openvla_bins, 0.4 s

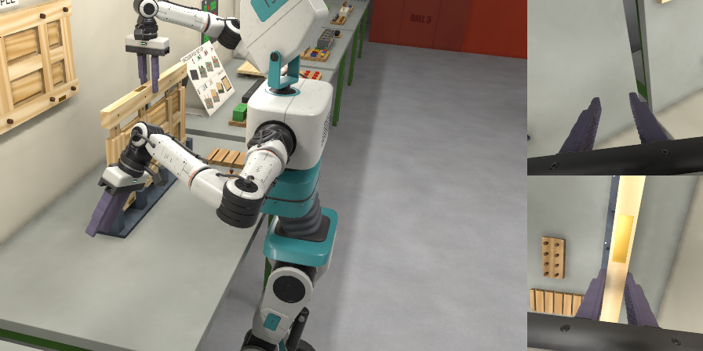R -370 -284 1786, -5 88 47, -97 -16 19, 28. L -395 127 1320, -50 84 22, -30 7 -95, 47. Base. Camera 939, 6 -89 -45

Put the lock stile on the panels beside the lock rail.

127 138 133 128 128 128 1 128 128 128 128 128 128 93 128 128 128
